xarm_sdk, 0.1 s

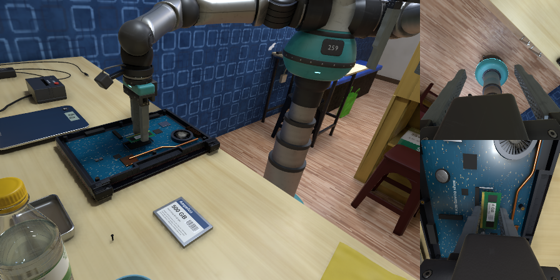R 361 -521 55, 0 0 -100, 72 69 0, 29. L 434 -22 303, 0 0 -100, 0 -100 0, 80. Camera 923 -352 398, -85 1 -52, -5 99 10
right.set_servo_cartesian([360.9, -520.7, 54.9, -179.8, -0.2, 133.7])
right.set_gripper_position(307)
left.set_servo_cartesian([434.5, -21.7, 303.0, 180.0, 0.0, 0.0])
left.set_gripper_position(850)

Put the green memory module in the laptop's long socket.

right.set_servo_cartesian([359.2, -524.3, 41.9, -180.0, 0.3, 134.6])
right.set_gripper_position(0)
left.set_servo_cartesian([434.4, -21.6, 303.0, 180.0, 0.0, 0.0])
